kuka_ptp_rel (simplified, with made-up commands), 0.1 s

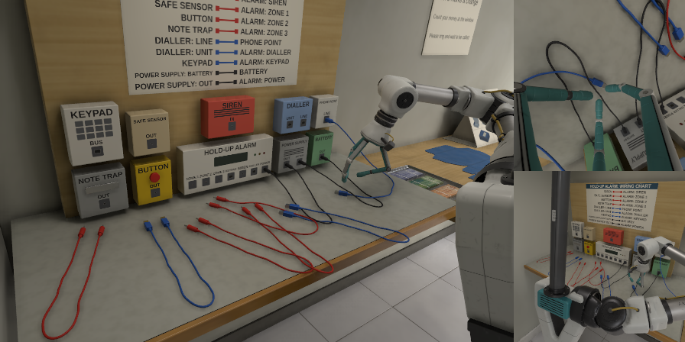R joints 133 67 -103 121 -82 79 -154, 520 -195 58, 30 16 -94, 83 45 34, 27, tips 0 -19 167, 17 10 199, -18 10 199. Torso joints 176. Base. Camera -26 717 495, 67 -63 -39, -67 -74 5

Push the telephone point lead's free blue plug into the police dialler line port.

PTP_REL {A1 -0.98, A2 -0.28, A3 -0.27, A4 0.22, A5 -1.02, A6 -0.87, A7 0.53}
GRIP(26.8)
